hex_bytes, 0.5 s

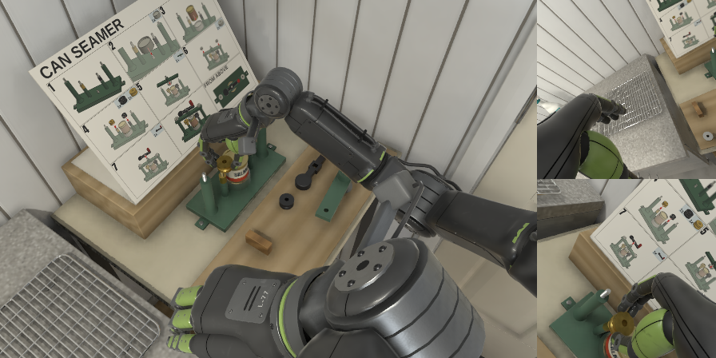R -92 678 548, 0 100 0, -95 0 31, 25, tips 15 27 124, 24 67 125, 6 69 125, -10 43 56, -22 42 51. L -20 429 137, 0 100 0, 92 0 -39, 96, tips 15 12 123, 21 -106 124, 4 -106 125, -13 -107 122, -28 -104 102. Base. Camera 825, -1 80 60, 100 1 0

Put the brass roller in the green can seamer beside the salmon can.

7C08648CF80B803785E3F8008008008008008008008008008008008008008008008008067FE800800800000800800800800800800800800800800800800800800800800800800
